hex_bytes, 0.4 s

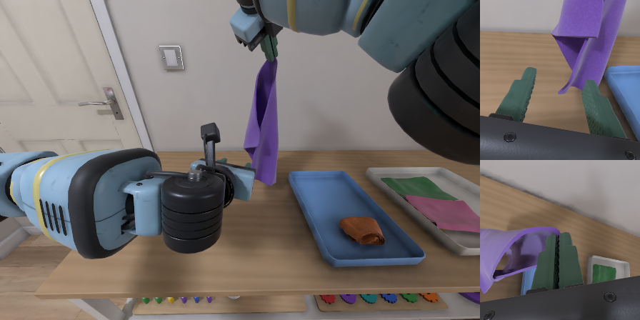R 75 -13 462, 36 63 69, 70 -67 24, 2. L -11 217 322, 21 33 92, 97 7 -24, 50. Base. Head 0 32. Camera 1187, 0 53 85, 100 0 0

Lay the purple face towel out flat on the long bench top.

800800800800800800FFF9469958E9B098449299AF800800800800800
